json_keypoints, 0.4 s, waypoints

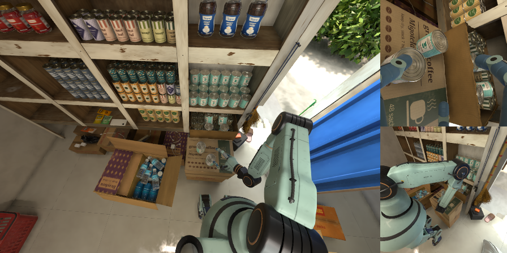R 342 25 220, 67 56 -49, 74 -51 43, 99, tips 0 -58 147, 49 29 147, -49 29 147. Base. Camera 40 213 1079, 52 2 -85, 4 -100 0
{"arm": {"points": [261.6, -42.3, 279.1, 297.4, 55.2, 194.6, 385.9, -4.9, 246.2], "thumb": [0.0, -57.7, 146.8], "index": [49.5, 28.7, 146.5], "middle": [-49.5, 28.6, 146.6]}, "base": [0.0, 0.0, 0.000]}

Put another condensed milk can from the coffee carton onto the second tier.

{"arm": {"points": [250.5, -30.1, 230.8, 278.2, 71.7, 147.5, 372.4, 18.3, 201.5], "thumb": [0.0, -58.7, 146.8], "index": [50.6, 29.2, 146.5], "middle": [-50.6, 29.1, 146.6]}, "base": [0.2, -0.1, 0.000]}
